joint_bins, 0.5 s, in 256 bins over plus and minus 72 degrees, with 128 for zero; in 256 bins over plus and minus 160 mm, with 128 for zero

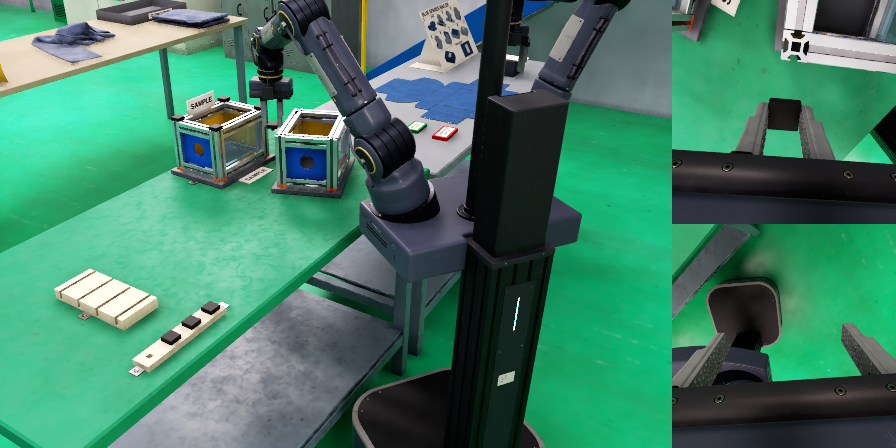R joints -14 -6 -12 106 -22 82 6, 333 -295 351, 0 0 -100, 0 -100 0, 110. L joints 12 26 4 86 -24 67 -30, 492 329 234, -1 0 -100, -51 -86 0, 29. Torso joints 595. Base. Camera -1194 837 888, 81 -33 -49, -38 -92 0

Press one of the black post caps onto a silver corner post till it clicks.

128 128 128 128 128 128 128 255 122 139 130 115 127 132 132 46 128 128 128 128
